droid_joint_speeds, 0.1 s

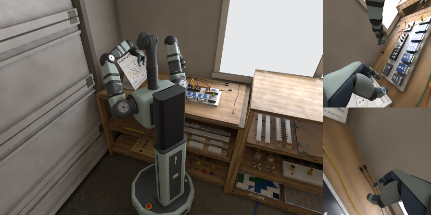R joints 148 10 -41 106 4 -7 10, 433 -559 165, -11 -14 -98, 63 -77 3, 11, tips 13 23 104, 13 57 105, 6 37 62, -8 34 55. L joints 139 -4 70 70 34 -44 -55, 456 -167 328, 0 0 -100, -30 95 0, 13, tips 13 -21 104, 13 -57 105, 5 -37 62, -9 -34 55. Torso joints 663. Base. Camera -857 584 996, 66 -47 -58, -59 -81 -3

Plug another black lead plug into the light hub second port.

[0.11, 0.52, -0.01, -0.34, -0.29, 0.03, 0.08, 0.86, 0.000, 0.000, 0.000, 0.000, 0.000, 0.000, 0.000, 0.000, 0.000, 0.000, 0.000, 0.000, 0.00, 0.00, 0.00, 0.00, 0.00, 0.00, 0.00, 0.83, 0.000, 0.000, 0.000, 0.000, 0.000, 0.000, 0.000, 0.000, 0.000, 0.000, 0.000, 0.000, 0.000, 0.000, 0.000, 0.00]
